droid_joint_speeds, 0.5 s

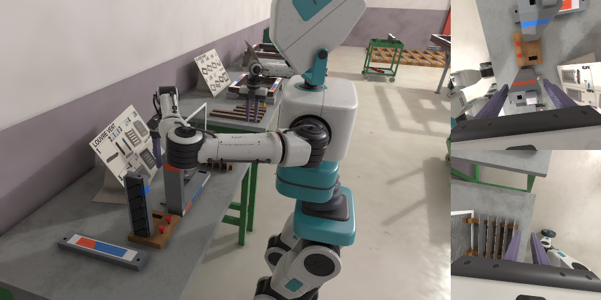R joints 98 91 -92 118 -88 95 -64, 340 -433 185, 0 0 -100, -100 -1 0, 26. L joints 94 32 -87 92 94 -95 -31, 489 142 209, 0 0 -100, 100 -1 0, 95. Torso joints 353. Base. Camera 47 966 772, 26 -84 -47, -95 -30 2

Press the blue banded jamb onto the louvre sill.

[0.00, 0.00, 0.00, 0.00, 0.00, 0.00, 0.00, 0.80, -0.01, 0.10, 0.02, 0.03, 0.01, 0.01, -0.06, 0.26, 0.000, 0.000, 0.000, 0.000]
